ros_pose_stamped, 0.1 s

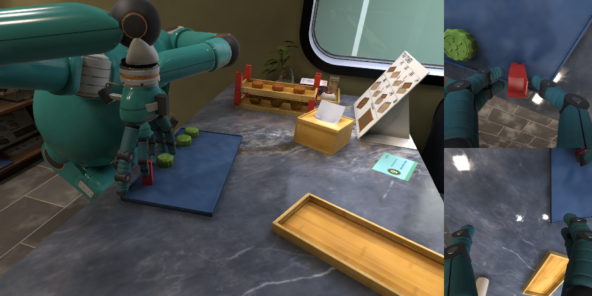R 382 -419 187, 0 0 -100, 0 100 0, 126, tips 0 -75 146, 12 74 147, -12 74 147. L 264 -246 63, 0 0 -100, 43 -90 0, 39, tips 0 29 146, 12 -28 147, -12 -28 147. Base. Camera 658 -832 472, -28 84 -46, 94 33 4
right_pose: {position: {x: 0.3822, y: -0.4191, z: 0.1871}, orientation: {x: 0.000, y: 1.000, z: 0.000, w: 0.000}}
right_gripper: {position: 0.1261}
right_thumb: {thumb_x: 0.0000, thumb_y: -0.0749, thumb_z: 0.1456}
right_index: {index_x: 0.0115, index_y: 0.0736, index_z: 0.1467}
right_middle: {middle_x: -0.0115, middle_y: 0.0736, middle_z: 0.1467}
left_pose: {position: {x: 0.2643, y: -0.2463, z: 0.0633}, orientation: {x: 0.975, y: 0.222, z: 0.001, w: 0.001}}
left_gripper: {position: 0.0392}
left_thumb: {thumb_x: 0.0000, thumb_y: 0.0287, thumb_z: 0.1456}
left_index: {index_x: 0.0115, index_y: -0.0277, index_z: 0.1467}
left_middle: {middle_x: -0.0115, middle_y: -0.0275, middle_z: 0.1470}
base: {forward: 0.0000, left: 0.0000, turn_left: 0.000}

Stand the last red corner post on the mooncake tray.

left_pose: {position: {x: 0.2643, y: -0.2462, z: 0.0638}, orientation: {x: 0.975, y: 0.222, z: 0.001, w: 0.001}}
left_gripper: {position: 0.0288}
left_thumb: {thumb_x: 0.0000, thumb_y: 0.0207, thumb_z: 0.1455}
left_index: {index_x: 0.0115, index_y: -0.0197, index_z: 0.1467}
left_middle: {middle_x: -0.0115, middle_y: -0.0185, middle_z: 0.1470}
base: {forward: 0.0000, left: 0.0001, turn_left: 0.000}
